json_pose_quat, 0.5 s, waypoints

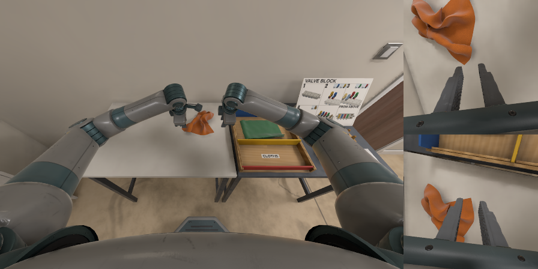R 632 -115 151, 37 0 -93, -93 -2 -37, 30. L 629 98 147, 36 0 -93, -93 -2 -36, 29. Base. Head 0 52. Camera 133 5 686, 61 0 -79, 0 -100 0
{"right": {"position": [0.632, -0.115, 0.151], "rotation": [0.132, -0.703, 0.686, -0.134], "gripper": 0.030}, "left": {"position": [0.629, 0.098, 0.147], "rotation": [0.129, -0.702, 0.688, -0.132], "gripper": 0.029}, "base": [0.000, 0.000, 0.000], "head": [-0.001, 0.907]}

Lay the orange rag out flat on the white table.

{"right": {"position": [0.632, -0.118, 0.151], "rotation": [0.133, -0.703, 0.686, -0.133]}, "left": {"position": [0.629, 0.095, 0.148], "rotation": [0.130, -0.702, 0.688, -0.131]}, "base": [0.001, 0.023, 0.000]}
